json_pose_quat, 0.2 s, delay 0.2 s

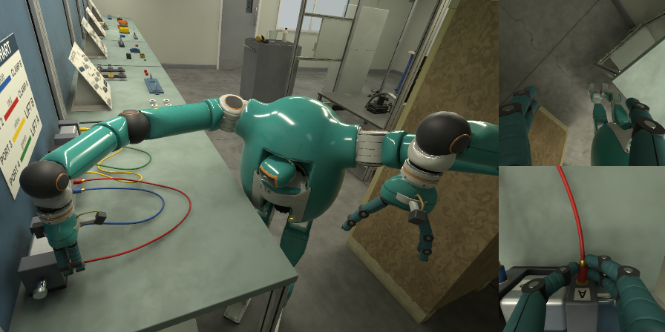R 617 -355 60, -1 1 -100, 66 75 0, 8, tips 0 -12 145, 12 12 146, -12 14 146. L 398 269 244, 0 0 -100, 0 -100 0, 126, tips 0 75 145, 12 -74 147, -12 -74 147. Base. Camera 882 106 629, -81 -24 -53, -36 93 12
{"right": {"position": [0.617, -0.355, 0.060], "rotation": [0.008, -0.353, -0.936, -0.003], "gripper": 0.008, "thumb": [0.000, -0.012, 0.145], "index": [0.012, 0.012, 0.146], "middle": [-0.012, 0.014, 0.146]}, "left": {"position": [0.398, 0.269, 0.244], "rotation": [0.000, 1.000, 0.001, 0.001], "gripper": 0.126, "thumb": [0.000, 0.075, 0.145], "index": [0.012, -0.074, 0.147], "middle": [-0.012, -0.074, 0.147]}, "base": [0.000, 0.000, 0.000]}

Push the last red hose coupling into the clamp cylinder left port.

{"right": {"position": [0.624, -0.362, 0.060], "rotation": [0.005, -0.354, -0.935, -0.001], "gripper": 0.000, "thumb": [0.000, 0.010, 0.133], "index": [0.012, -0.005, 0.139], "middle": [-0.012, -0.003, 0.139]}}
